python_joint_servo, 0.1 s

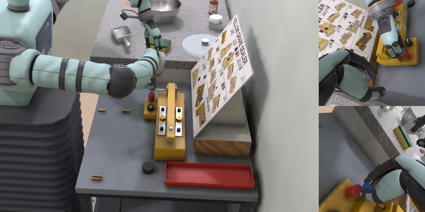R joints 90 25 -89 85 106 -42 -10, 451 115 889, 8 1 -100, -5 100 1, 11, tips 14 27 105, 18 51 105, 4 51 105. L joints 63 89 -58 124 101 -53 23, 444 235 988, 0 0 -100, -71 71 0, 25, tips 13 -20 104, 18 -58 105, 4 -58 105. Torso joints 250. Base. Camera 491 -1170 1769, -1 80 -60, 100 4 4
right.servo_j([1.577, 0.438, -1.552, 1.484, 1.857, -0.727, -0.180])
right.gripper.move(0.011)
right.move_thumb(0.014, 0.027, 0.105)
right.move_index(0.018, 0.051, 0.105)
right.move_middle(0.004, 0.051, 0.105)
left.servo_j([1.101, 1.545, -1.013, 2.169, 1.759, -0.929, 0.398])
left.gripper.move(0.025)
left.move_thumb(0.013, -0.020, 0.104)
left.move_index(0.018, -0.058, 0.105)
left.move_middle(0.004, -0.058, 0.105)
torso.move(0.250)
base.move(0.000, 0.000, 0.000)

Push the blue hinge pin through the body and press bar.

right.servo_j([1.571, 0.434, -1.541, 1.460, 1.879, -0.740, -0.208])
right.gripper.move(0.000)
right.move_thumb(0.014, 0.037, 0.102)
right.move_index(0.018, 0.044, 0.103)
right.move_middle(0.004, 0.048, 0.104)
